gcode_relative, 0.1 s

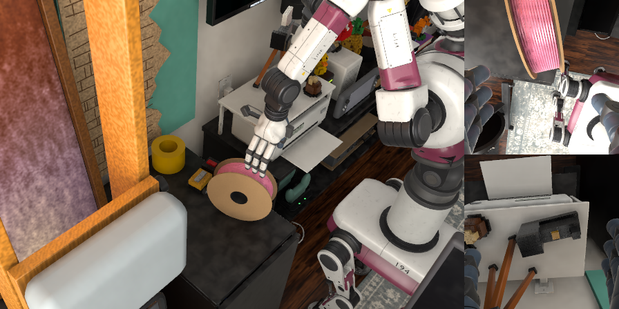R 527 61 325, 0 0 -100, 0 100 0, 126, tips 0 -75 145, 23 74 147, 0 74 147, -23 74 147. L 380 397 275, 0 0 -100, 11 -99 0, 106, tips 0 63 145, 23 -60 147, 0 -60 147, -23 -60 147. Camera -121 1204 1206, 43 -56 -71, -74 -67 8

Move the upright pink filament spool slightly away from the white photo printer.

T2 G91 G1 X12.1 Y4.7 Z-4.8 A0.0 B0.1 C3.3 S97.3
T2 M100 (thumb) 0.0 -1.0 0.1
T2 M100 (index) 0.0 2.3 0.0
T2 M100 (middle) 0.0 2.3 0.0
T2 M100 (ring) 0.0 2.3 0.0
